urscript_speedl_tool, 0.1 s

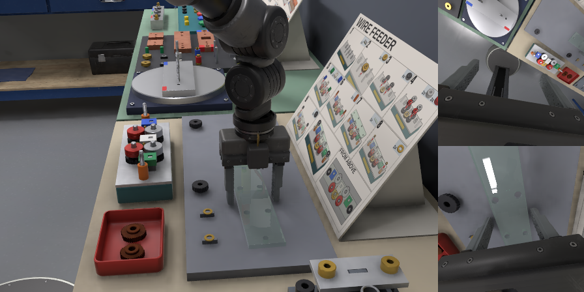R 51 471 707, 0 100 0, 99 0 11, 69. L -175 57 1117, 0 100 0, 38 0 -93, 110. Camera 504, -1 47 88, 100 2 0

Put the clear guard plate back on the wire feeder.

speedl(in_tool([-0.003, 0.006, 0.008, 0.00, 0.00, 0.00]), a=5) # right
rq_move(108) # right
speedl(in_tool([0.000, 0.000, 0.000, 0.00, 0.00, 0.00]), a=5) # left
rq_move(0) # left
